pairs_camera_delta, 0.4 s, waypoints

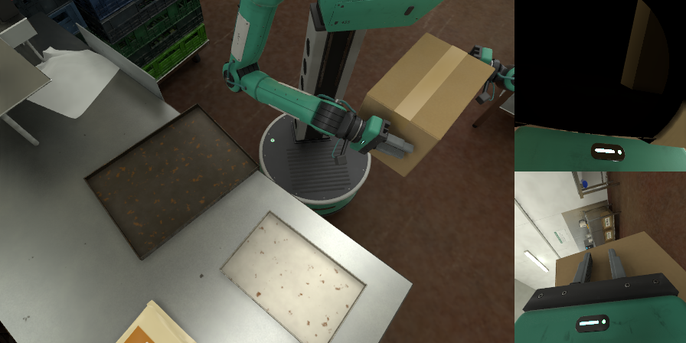R 372 -52 818, 92 40 2, -16 31 94, 30. L 523 -328 936, -93 -32 17, -1 -45 -89, 30. Camera 1710, -1 -45 -89

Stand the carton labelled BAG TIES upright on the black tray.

R: position x=+6 y=-7 z=+2 rotation rx=+0.2 ry=+0.0 rz=+1.7 grip=+1 | L: position x=-11 y=+3 z=-5 rotation rx=-0.1 ry=+1.4 rz=+1.6 grip=+1
